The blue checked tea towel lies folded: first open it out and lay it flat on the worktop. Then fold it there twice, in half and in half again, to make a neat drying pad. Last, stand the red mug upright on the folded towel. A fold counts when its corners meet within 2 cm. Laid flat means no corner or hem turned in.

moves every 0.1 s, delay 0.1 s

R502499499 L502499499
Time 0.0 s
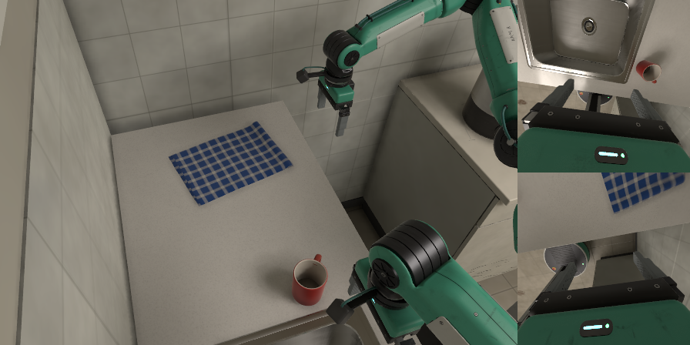C548 R543690468501600500468500595110e627613503 L543668318501600501468499595110e602628248

hold
R501502499
R501508498500501501500e496512505
R501515497e495521509
R500520494499501502500e494528512 L501499500
R499525490499501503500e492535513
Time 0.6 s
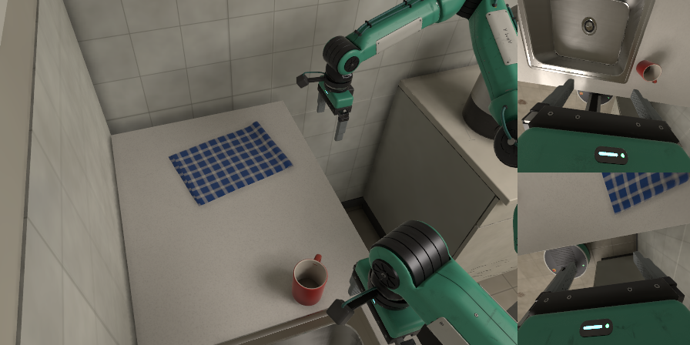C548 R543695467500600500469500595110e626617505 L543668318501600501468499595110e602628248

R497529484499501504500e488540512
R494532477499501505500e483545510
R491532469499500506500e478550508
R489531460498499507500e473553504
R486528451498498509500e469554500
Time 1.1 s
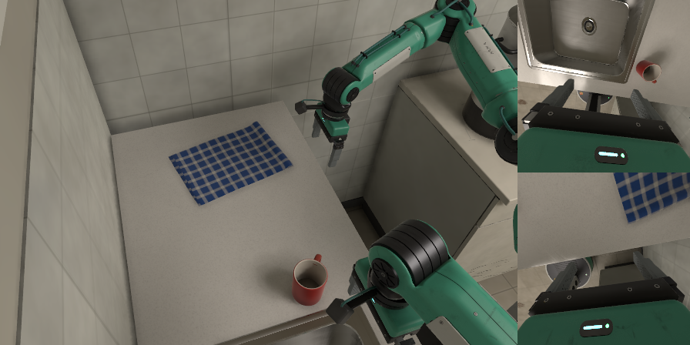C548 R539713454490599497470500595110e618643511 L542668318501600501468499595110e602628248

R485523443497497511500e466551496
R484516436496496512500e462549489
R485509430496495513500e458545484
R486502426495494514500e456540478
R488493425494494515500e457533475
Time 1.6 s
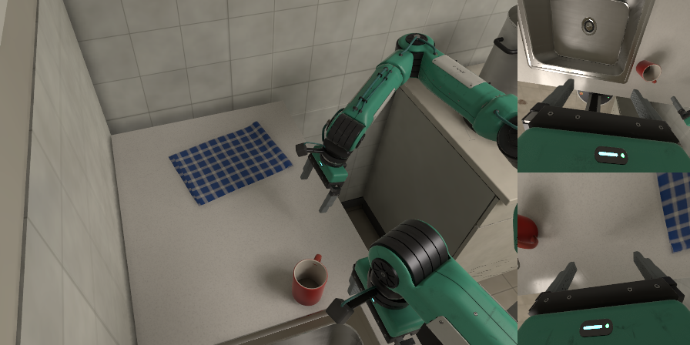C548 R530721421470595489463499593110e598667504 L542668318501600501468499595110e602628248

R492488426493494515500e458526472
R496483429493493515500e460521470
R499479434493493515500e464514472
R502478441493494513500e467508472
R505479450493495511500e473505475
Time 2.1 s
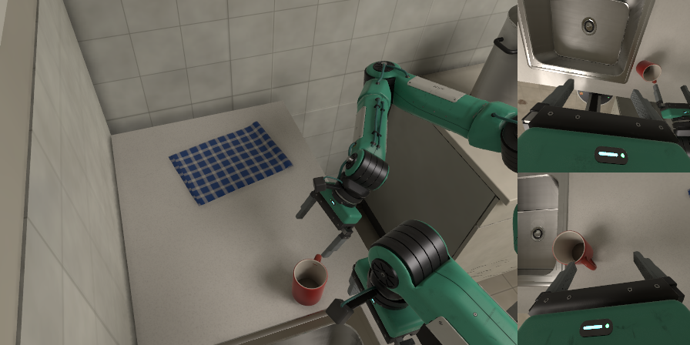C548 R528713386449582474454499589110e578676489 L542668318501600501468499595110e602628248

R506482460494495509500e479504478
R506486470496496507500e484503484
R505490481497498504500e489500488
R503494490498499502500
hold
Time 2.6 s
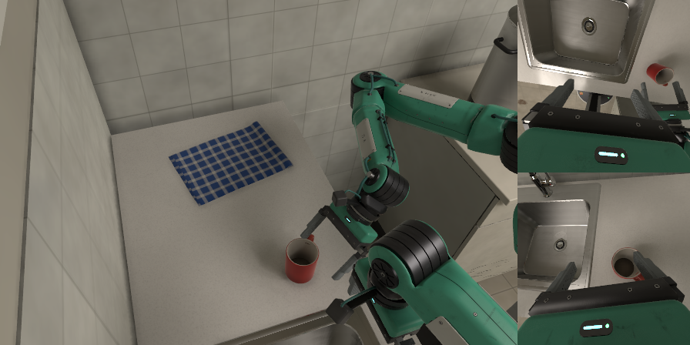C548 R530707372443575466449500586110e571677482 L542668318501600501468499595110e602628248

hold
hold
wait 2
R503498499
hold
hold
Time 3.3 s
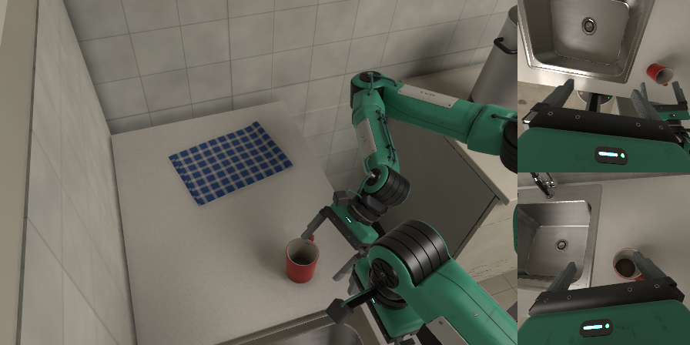C548 R530707372443574466449500586110e571677482 L542668318501600501468499595110e602628248

hold
R497503508500500502500
R493507518499500503500
R489513528498500504500
R487517530497500504500
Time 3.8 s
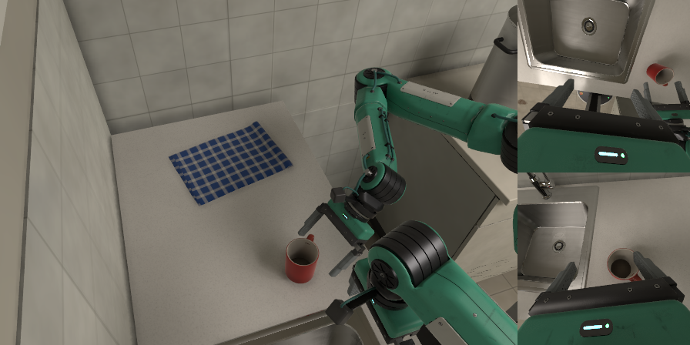C548 R528709376441573465449500586110e574676485 L542668318501600501468499595110e602628248

R487522521497500504500
R489524507498500504500
R490525497499500503500
R491525494499500502500
R492526494499500502500
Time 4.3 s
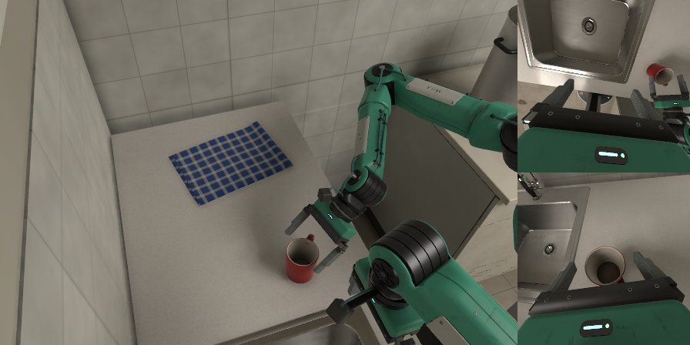C548 R520723383436567462449500586110e582679492 L542668317501600501468499595110e602628248

R493525494498500502500
R494520495499500502500
R496515496499500502500
R499508497e497503496
hold
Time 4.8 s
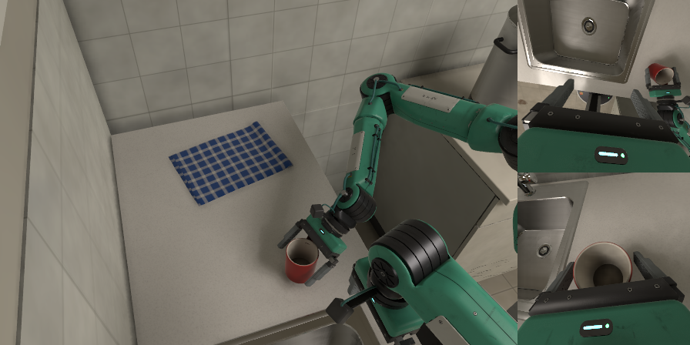C548 R517734381434564461449500586110e581685489 L542668318501600501468499595110e602628248

hold
R501498499500500500460
R501498499500500500460
R501499499500500500460
hold
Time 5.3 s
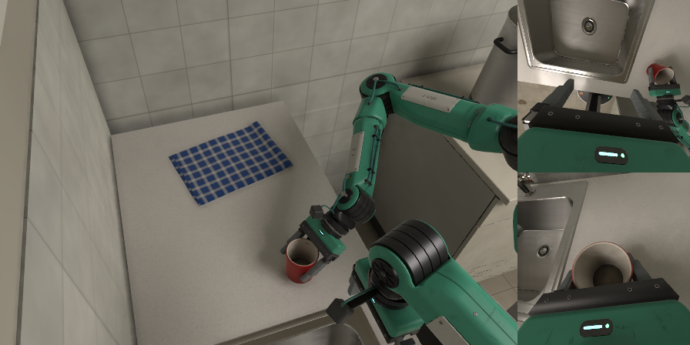C548 R517733381434564461449500586079e581684489 L542668318501600501468499595110e602628248

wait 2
R496488497
R488478494
R472477486
R460484479
R452491475
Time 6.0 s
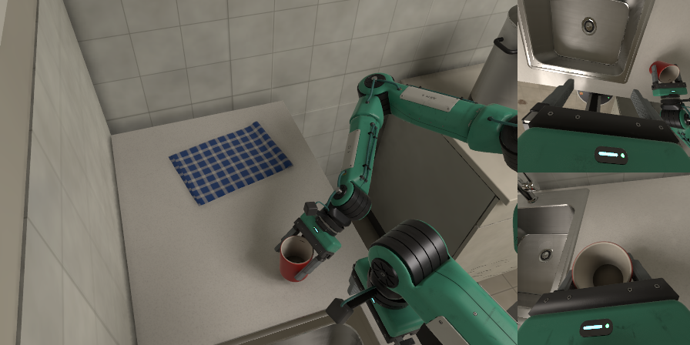C548 R509727377435565460449501586079e575684483 L543668318501600501468499595110e602628248

R451495474501500501500e471506465
R451497474e471504463
R451496475e473503462
R452497475e475504460
R451497474e476503457
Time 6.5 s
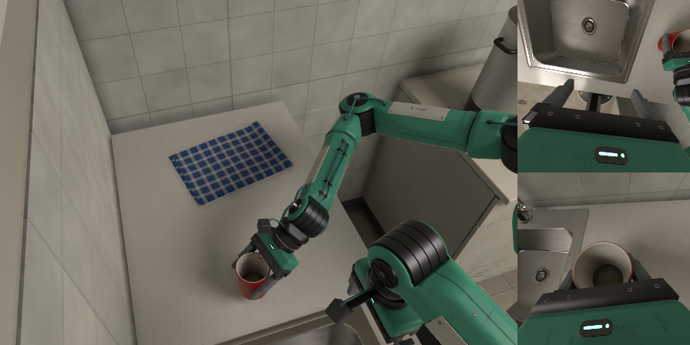C548 R482726363435565461448500586079e561687464 L542668318501600501468499595110e602628248

R451497474e477501455
R451497474e478499452
R451496474e479496449
R451497475e481494446
R451497475e483494440
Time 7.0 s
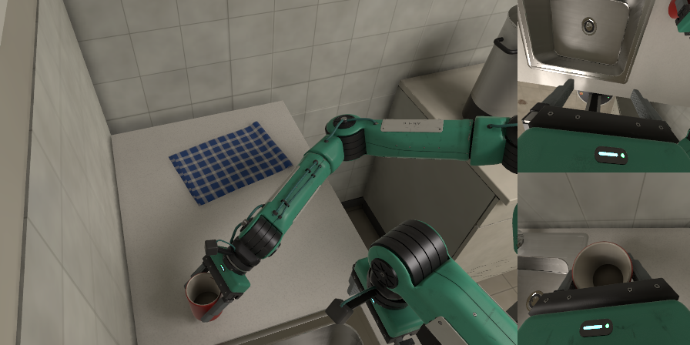C548 R455726350435565460448501586079e550686440 L542668318501600501468499595110e602628248

R453499476e487494436
R464506481
R477513489
R489514496
R496511499
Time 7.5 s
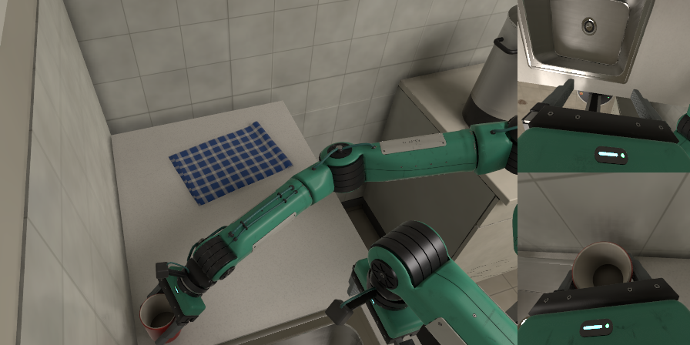C548 R436731340435565460448501586079e547685416 L542668317501600501468499595110e602628248

R501505501
hold
hold
hold
R502498500
hold
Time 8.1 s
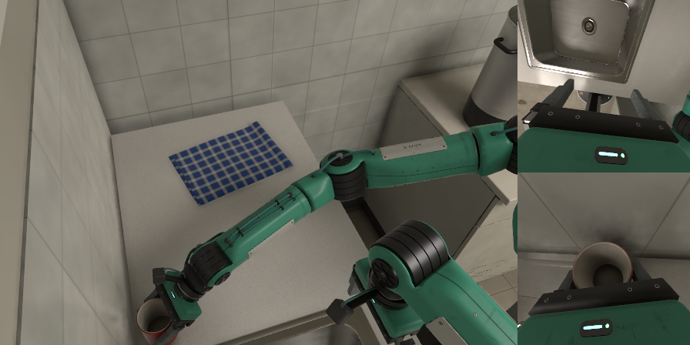C548 R435733340435564460448500586079e547686415 L542668318501600501468499595110e602628248

R502498500
R502499500
R503501500
R503502500
R503498500
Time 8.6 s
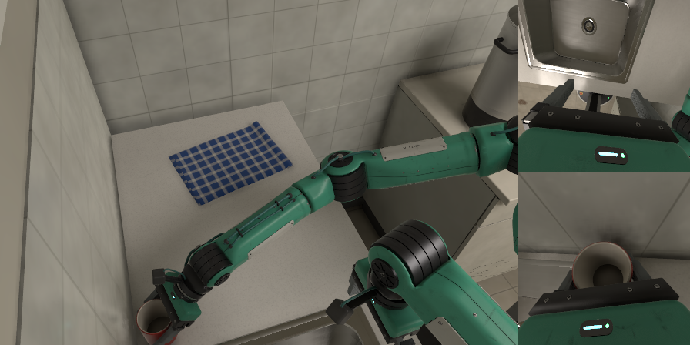C548 R435734340435564460449501586079e547686415 L543668318501600501468499595110e602628248

hold
hold
hold
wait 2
R502498500500500501531
hold
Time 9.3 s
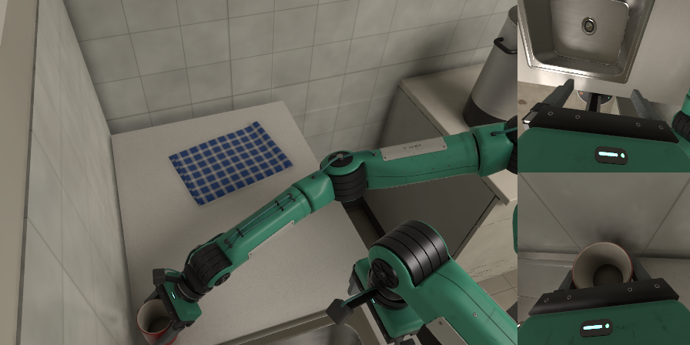C548 R435734340435564460448501586085e547686415 L542668318501600501468499595110e602628248

hold
hold
hold
R507494503
R515486508
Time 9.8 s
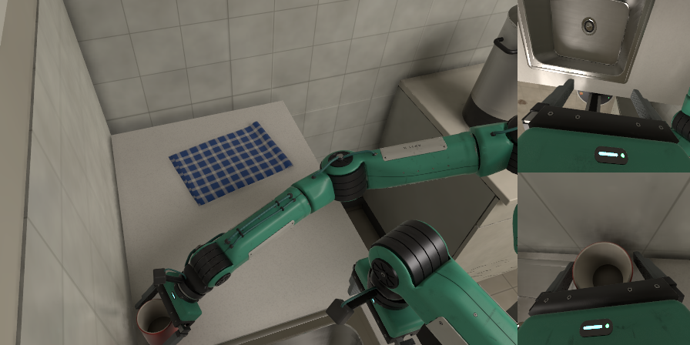C548 R436733340434564460448500586110e547686416 L542668317501600501468499595110e602628248

R525476514
R533469519
R537466523500501499500
R537467527500503498500e507488545
R529476531500508496500
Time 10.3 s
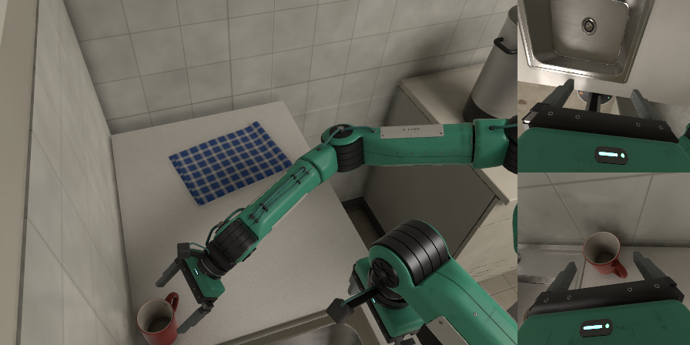C548 R449720349434564461450500586110e549684436 L543668318501600501468499595110e602628248

R519488536500513493500
R512496539500516491500
R509499540499517491500
R509500540499518491500
R509500540500518491500e504494512
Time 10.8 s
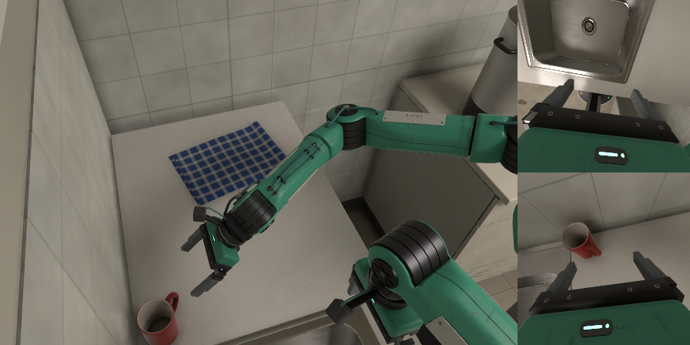C548 R458716371435573480477507597110e553680453 L542668318501600501468499595110e602628248

R509500539500517491500e503492511
R508499539500517492500
R508499539500517492500
R508499539500518491500
R509500539499518491500
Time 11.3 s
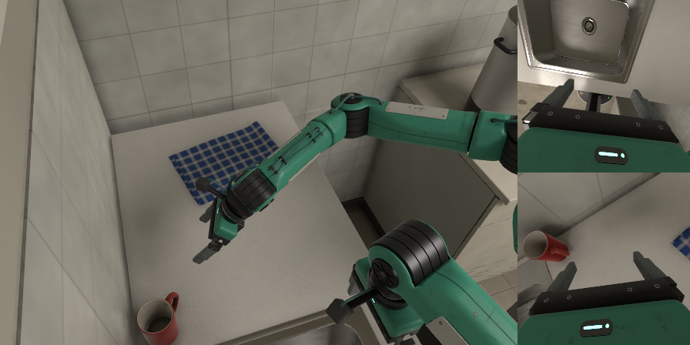C548 R462716392444583499509508599110e556677460 L542668318501600501468499595110e602628248

R508500539500517492500
R508500540500517492500
R508499539500518491500
R509499539500518491500e502494505
R509500539500518491500e502493505
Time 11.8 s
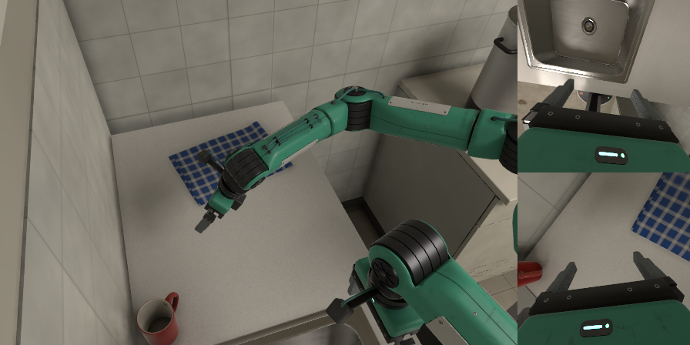C548 R465717413460590513541505591110e558675465 L542668318501600501468499595110e602628248

R508501539499517492500
R508502539498517493500
R508504537497518494500
R508506535496518495500
R507508534494518496500
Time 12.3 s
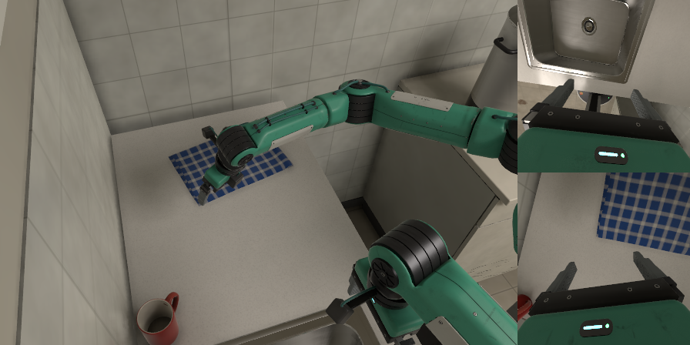C548 R468719431475595519565502576110e560674469 L542668318501600501468499595110e602628248

R507509534494518497500
R507509534494518497500
R507509534494518497500
R507508534494518497500
R507509534494518497500e505500506
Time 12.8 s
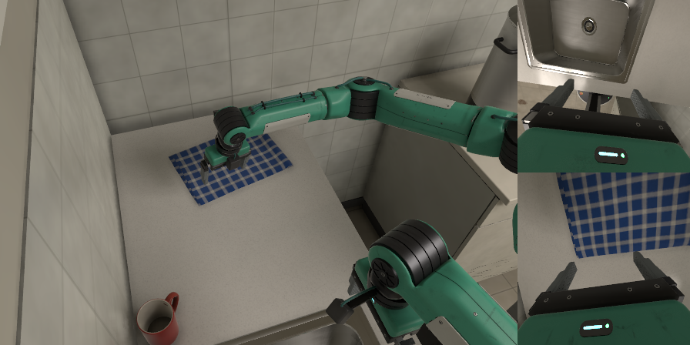C548 R471724449487598515586504550110e564676474 L542668318501600501468499595110e602628248

R507509533494518497500e504499505
R507508534494518497500
R507508533494517497500
R506508533494517497500
R506511532494518497500
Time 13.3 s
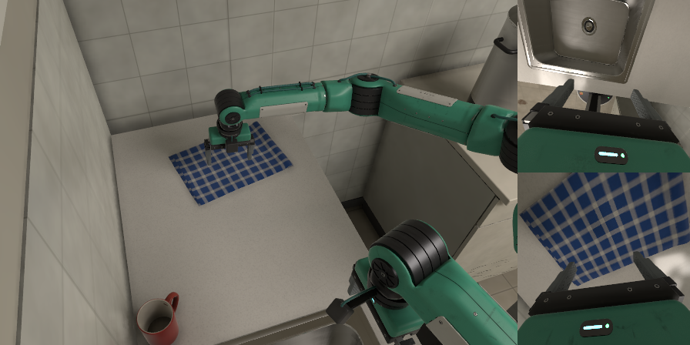C548 R474730468497600505599502516110e568676479 L543668318501600501468499595110e602628248

R506514529495519498500
R505518519497516499500
R504520510498513500500
R502515502499508500500
R502506500500504500500
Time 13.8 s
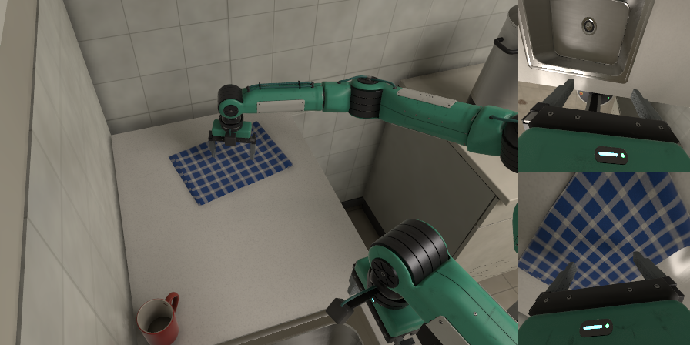C548 R476739478500600500600500490110e569679479 L542668318501600501468499595110e602628248

hold
R502498499
hold
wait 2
R501498498
hold
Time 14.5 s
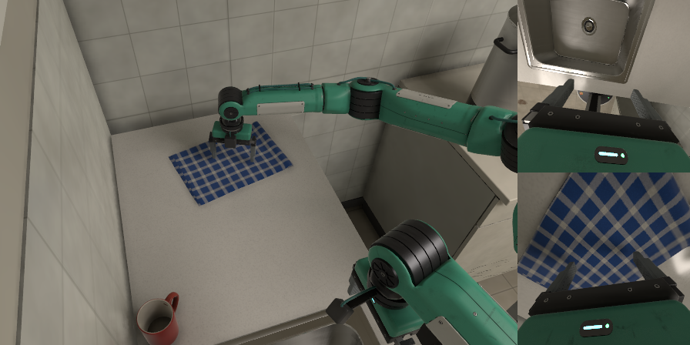C548 R476739477500600500599500489110e569680479 L542668318501600501468499595110e602628248

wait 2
R502499500
R502501500
R502503499
R501503499
R501503499
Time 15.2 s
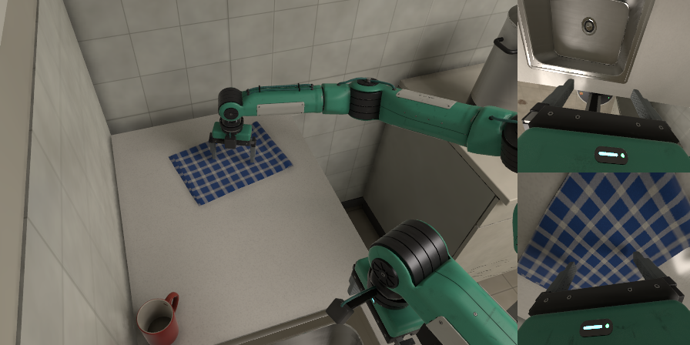C548 R476740477500600500599500489110e569680479 L542668318501600501468499595110e602628248

R502503499
R502504499
R502503500
R502503499
R502503499
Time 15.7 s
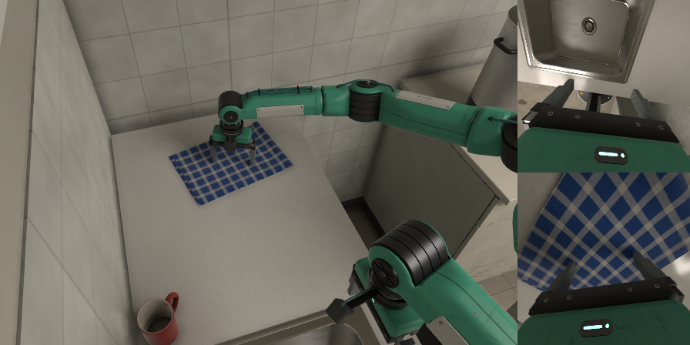C548 R476743477500600500599500489110e569681478 L542668318501600501468499595110e602628248

R502503499
R501503500
R502498499
hold
R501499500
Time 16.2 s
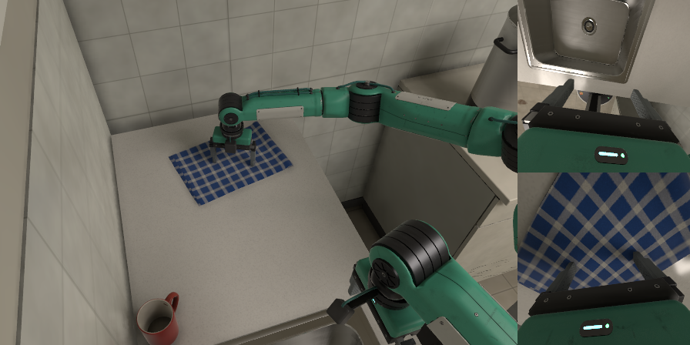C548 R476744477500600500599500489110e569681478 L543668318501600501468499595110e602628248

hold
hold
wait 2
R501500500
R501500499500499500500
R502500495500496500500
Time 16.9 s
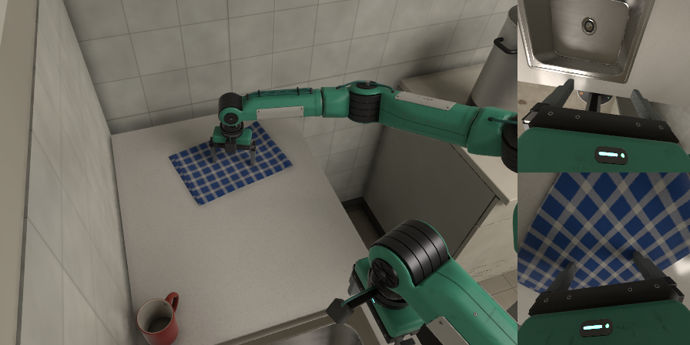C548 R476744477500600500599500489110e569682478 L543668318501600501468499595110e602628248

R503500490500491501500
R504500484500486501500
R505500480500483500500
R505500478500481500500
R505500478500480500500
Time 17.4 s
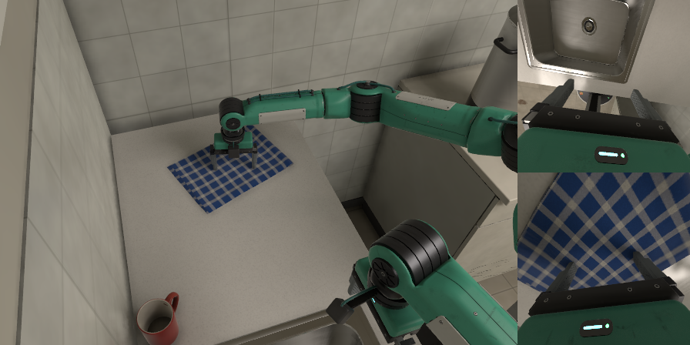C548 R477744470500600500599500514110e569682478 L543668318501600501468499595110e602628248

R505500478500480500500
R505500478500481500500
R505500478500481500500
R505500478500481500500
R505500477500480500500
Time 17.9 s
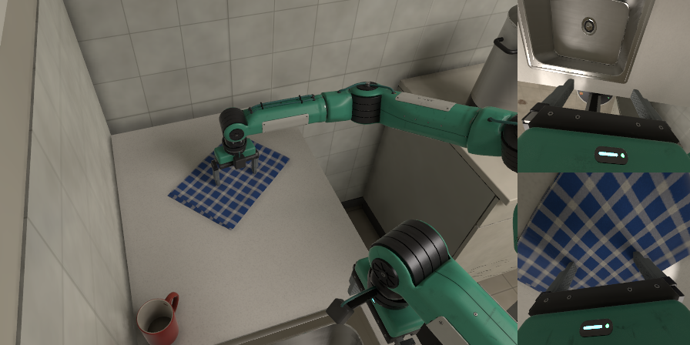C548 R479744461500600500590500544110e570683478 L543668318501600501468499595110e602628248

R505500478500480500500
R506500478500480500500
R506500478500481500500e497500496
R505500478500481500500e495498495
R505500478500480500500e495501494
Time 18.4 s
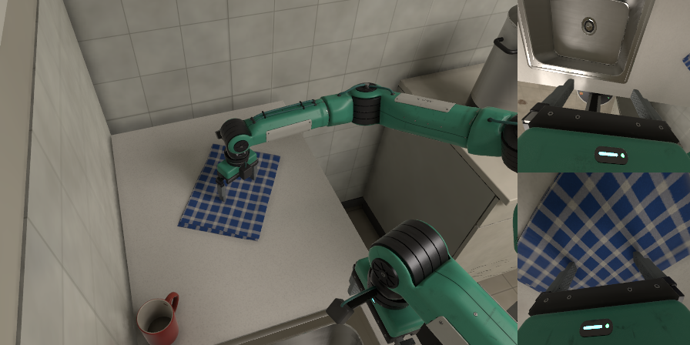C548 R481744450500600501570500572110e569683478 L543668318501600501468499595110e602628248

R505500478500480500500
R505500479500481500500
R505500479500481500500
R505500478500480499500
R506500478500480499500
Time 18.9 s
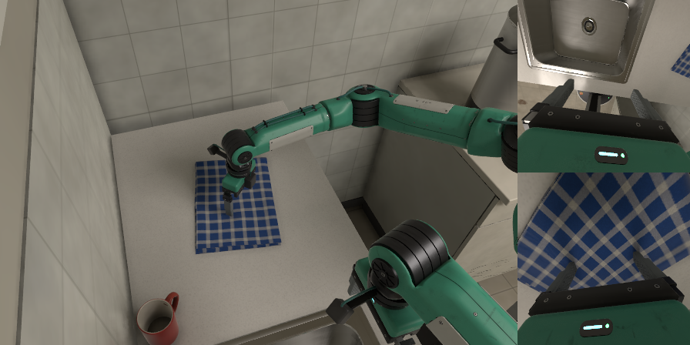C548 R482744438500600500538500593110e568684475 L543668318501600501468499595110e602628248

R506500478500480500500
R505500478500481500500
R505500478500481500500
R505500478500480500500
R505500478500480500500
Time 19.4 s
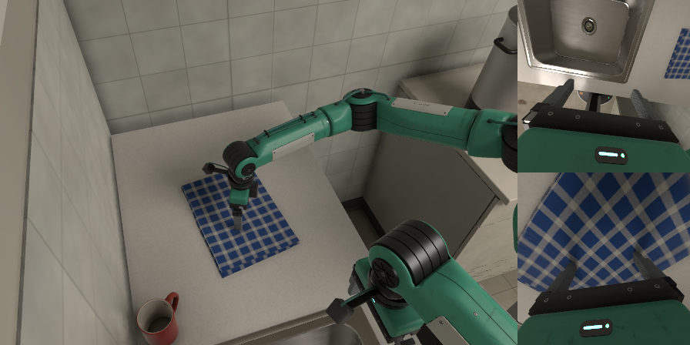C548 R484744428500600500504500600110e566685473 L543668318501600501468499595110e602628248

R505500478500481500500
R505500479500480500500
R505500478500480500500e493499490
R505500478501480500500
R505500478501480500500
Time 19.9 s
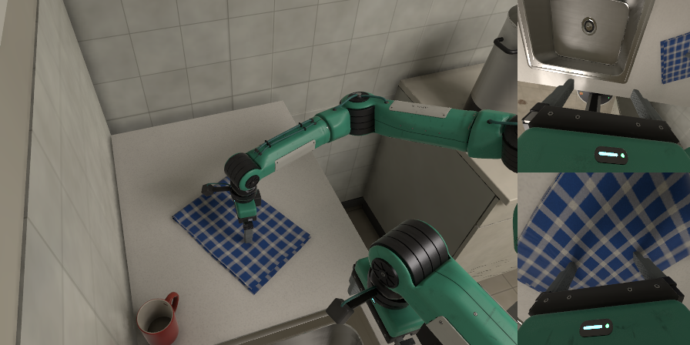C548 R486744418500600500473500596110e564685470 L543668318501600501468499595110e602628248

R505500479500481500500
R505500482500484500500
R504499486500488500500
R503494492
R502487497500498500500
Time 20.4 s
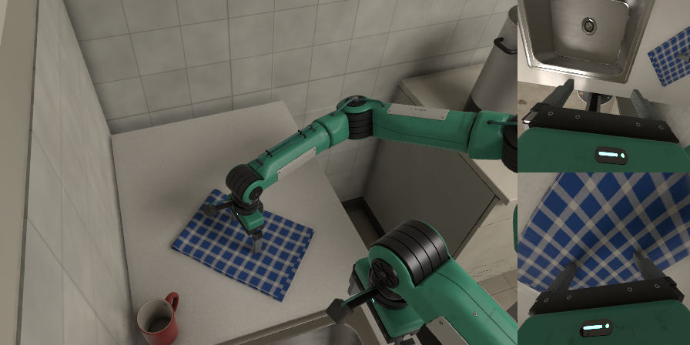C548 R487744410500600500448500585110e562685466 L542668318501600501468499595110e602628248

R501476499
R501471500
R502478500
hold
hold
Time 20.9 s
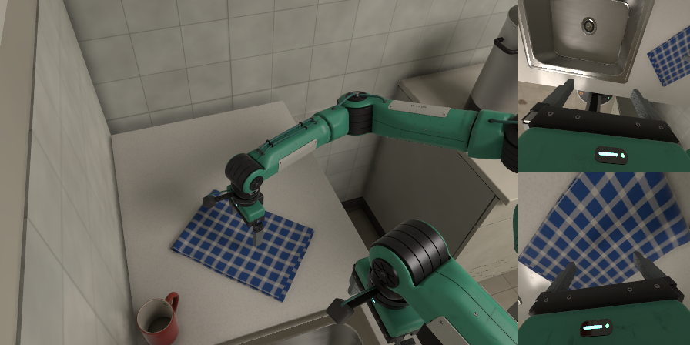C548 R488734409500600500447500585110e561682467 L543668318501600501468499595110e602628248

hold
hold
R503498496500503503497
R506497492500506506491
R509495488499509510500
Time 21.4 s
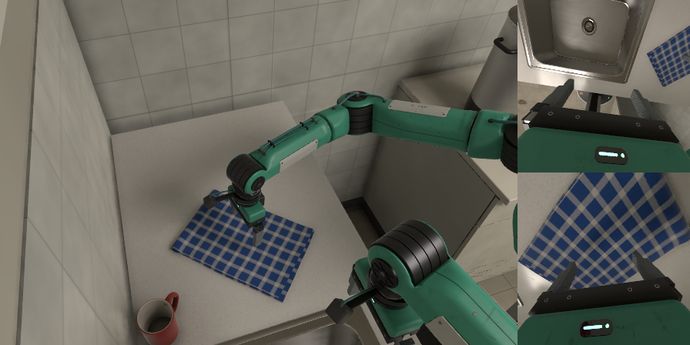C548 R488734408496600500451498587101e562682468 L542668318501600501468499595110e602628248

R510494485498511512495
R511494484498513513500
R511495483498513513494e505500507
R511495483498513513500
R510494484498513513494
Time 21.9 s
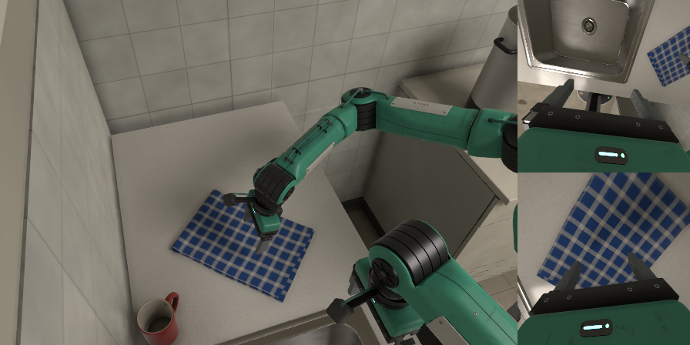C548 R493732400474596501473492596090e565683473 L542668318501600501468499595110e602628248

R511495484498512512500
R511495484498512512494
R511495484498513513500
R511495484498513513494
R511495484498513513500
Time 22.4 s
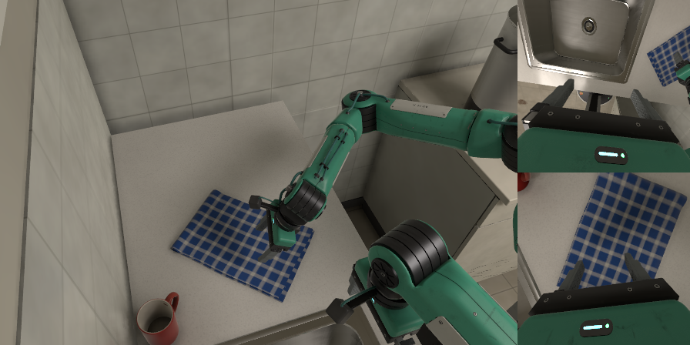C548 R498730393455589505495492600072e566685472 L542668318501600501468499595110e602628248

R511495484498513513495
R511494484498513513500
R511495484498513512494
R511498483499513512500
R511502482500513513493
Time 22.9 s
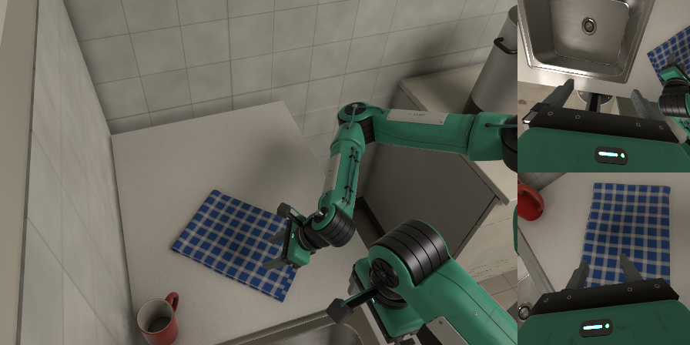C548 R503728384437576517523497597061e563693464 L543668318501600501468499595110e602628248

R510510481502513513500e491518470
R510517480503512512496e491519466
R508519482503510510500e494519467
R506516485502508508500e497517473
R504509492e498509484
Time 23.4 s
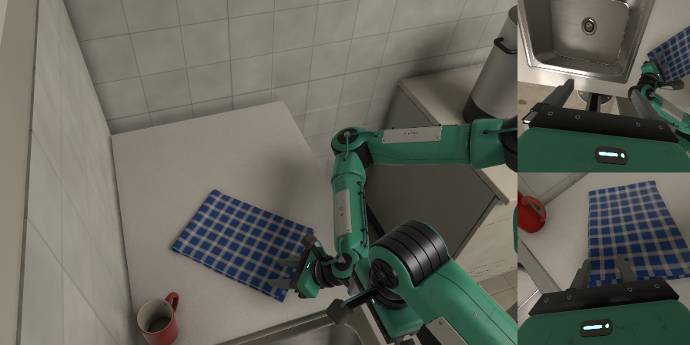C548 R507736375428561533542500591050e560702448 L542668318501600501468499595110e602628248

R503502497501501502500
hold
R501499500500500500500
hold
R501501500
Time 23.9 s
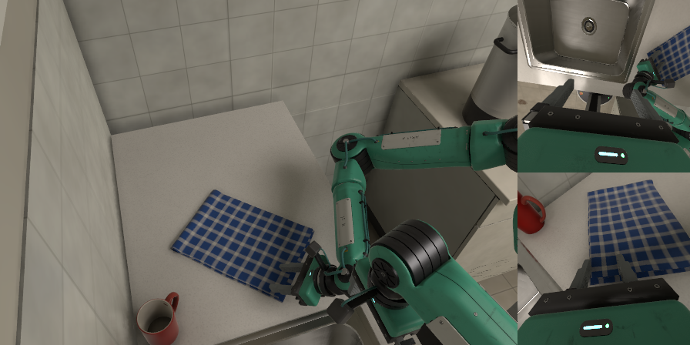C548 R507737375428560535543500590050e559703447 L543668318501600501468499595110e602628248

R501503499
R501504499
R502504499
R502504500
R501504500
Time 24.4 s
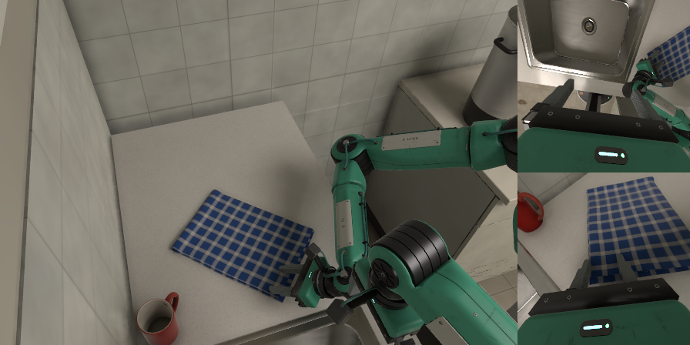C548 R507739375428560535543500590050e560704447 L542668318501600501468499595110e602628248

R501503500
R501503500
R501503500
R501504499
R501504499
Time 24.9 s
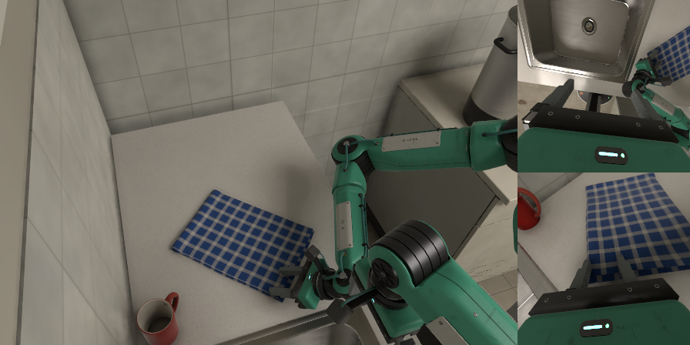C548 R507742375428560534543500590050e561705447 L543668318501600501468499595110e602628248

R501504500
R501499500
hold
hold
hold
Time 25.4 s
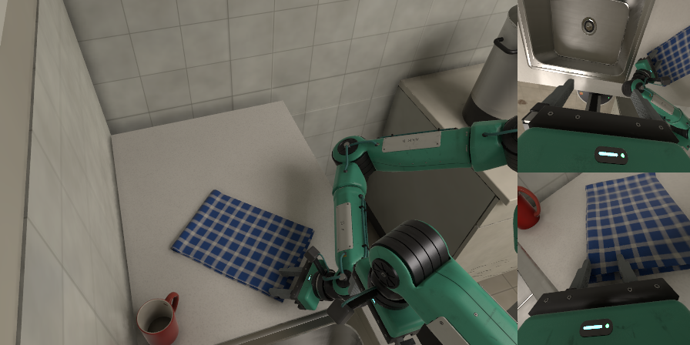C548 R507742375428560535543500590050e561705447 L543668318501600501468499595110e602628248

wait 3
R502501500500500500490
R503501502
R503500504500500500490
R503500505500500499490
R504501506500500499490
